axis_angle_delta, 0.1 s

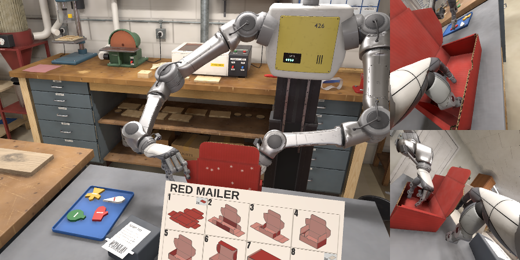R 621 -364 952, 25 53 -81, 35 73 59, 46, tips 12 8 134, 16 94 136, 7 47 80, -11 43 72. L 543 -165 859, 0 -1 -100, -68 74 -1, 26, tips 14 -20 134, 16 -79 136, 7 -47 80, -11 -44 71. Base. Camera 1480 -57 1568, -86 -26 -43, -28 96 -1

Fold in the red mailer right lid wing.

right position: -1.6 1.4 0.1; rotation: 0.14 -0.11 -0.98 4.1; gripper: 4.6; thumb: 0.0 0.0 0.0; index: 0.0 0.1 0.0; middle: 0.0 0.0 0.0; ring: 0.0 0.0 0.0
left position: 0.0 0.2 -0.9; rotation: 0.87 0.40 0.30 0.7; gripper: 3.7; thumb: -0.1 0.5 0.0; index: -0.1 -1.2 0.1; middle: 0.0 0.0 0.1; ring: 0.0 0.0 0.0
base: 0.0 0.0 0.0
